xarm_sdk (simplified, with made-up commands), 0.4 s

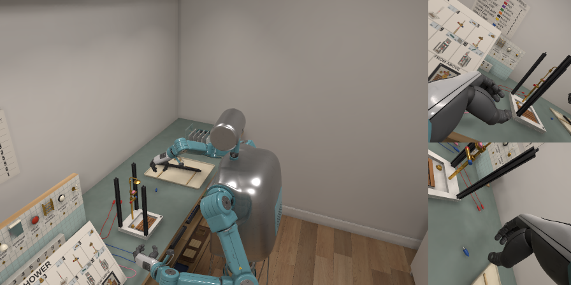R 546 -167 178, 23 -31 -92, 88 48 6, 30, tips 15 24 124, 21 69 125, 4 70 125. L 348 303 111, 36 -89 -26, -93 -38 0, 31, tips 15 -23 125, 21 -70 125, 4 -70 125. Base. Camera -190 1142 1125, 28 -85 -46, -94 -34 6
right.set_servo_cartesian([546.1, -167.2, 177.6, 176.4, 22.4, 117.1])
right.set_gripper_position(265)
right.move_thumb(14.5, 24.2, 124.2)
right.move_index(21.0, 68.8, 125.0)
right.move_middle(3.8, 69.6, 124.8)
left.set_servo_cartesian([347.9, 302.9, 111.0, 179.5, -74.9, -67.3])
left.set_gripper_position(277)
left.move_thumb(15.4, -23.3, 124.7)
left.move_index(20.9, -69.5, 125.1)
left.move_middle(4.3, -69.6, 125.2)
base.move(0.0, 0.0, 0.0)

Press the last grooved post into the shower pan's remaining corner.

right.set_servo_cartesian([551.6, -203.4, 168.6, 179.2, 14.7, 104.2])
right.set_gripper_position(268)
right.move_thumb(14.1, 24.0, 124.3)
right.move_middle(3.7, 69.6, 124.8)
left.set_gripper_position(276)
left.move_thumb(15.6, -23.3, 124.7)
left.move_index(20.9, -69.8, 125.2)
left.move_middle(4.3, -69.3, 124.8)
base.move(0.2, -0.2, 0.0)
